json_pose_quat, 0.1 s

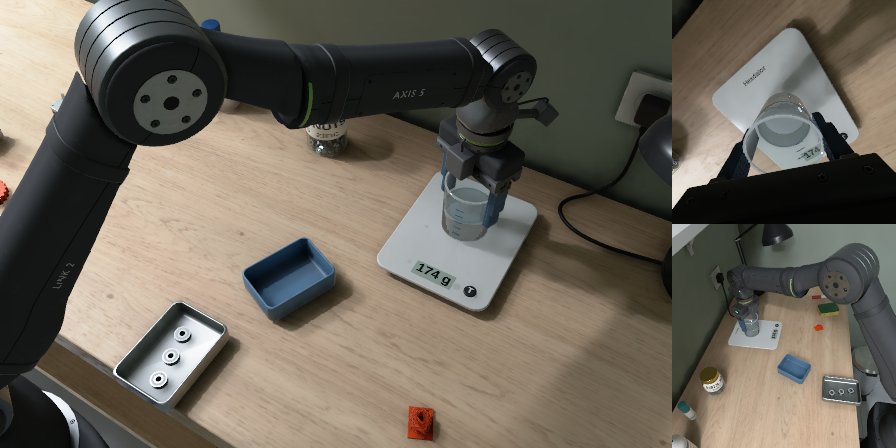R 604 -339 74, 0 0 -100, -38 -93 0, 74. Camera -13 -516 759, 54 35 -77, 53 -85 -2
{"arm": {"position": [0.604, -0.339, 0.074], "rotation": [0.001, 0.981, -0.193, 0.000], "gripper": 0.074}}

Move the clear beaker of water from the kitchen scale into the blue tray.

{"arm": {"gripper": 0.064}}
